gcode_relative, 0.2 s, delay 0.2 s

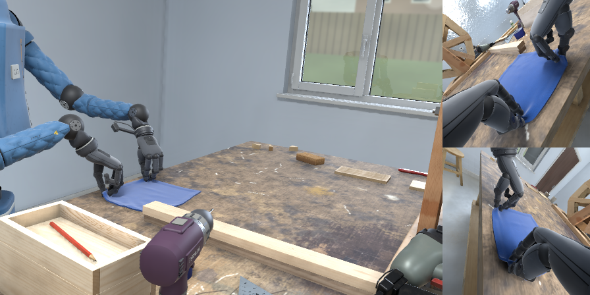R 393 -161 20, 0 0 -100, 100 8 0, 1, tips 16 35 124, 24 53 126, 6 53 125, -13 40 64. L 520 -30 21, 0 0 -100, -40 92 0, 1, tips 16 -34 125, 24 -51 125, 6 -52 125, -13 -40 67. Camera 386 -1413 453, 26 94 -22, 97 -25 7

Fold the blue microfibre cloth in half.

T1 G91 G1 X-3.0 Y3.6 Z2.2 A0.0 B0.0 C0.0 S0.0
T1 M100 (thumb) 0.0 0.5 -1.0
T1 M100 (ring) 0.0 0.0 -1.8
T2 G91 G1 X-3.6 Y2.8 Z1.8 A0.0 B0.0 C0.0 S0.0
T2 M100 (thumb) 0.5 -1.9 -1.0
T2 M100 (index) 0.0 1.0 -0.6
T2 M100 (middle) 0.0 1.2 -0.5
T2 M100 (ring) 0.0 -0.1 -2.6
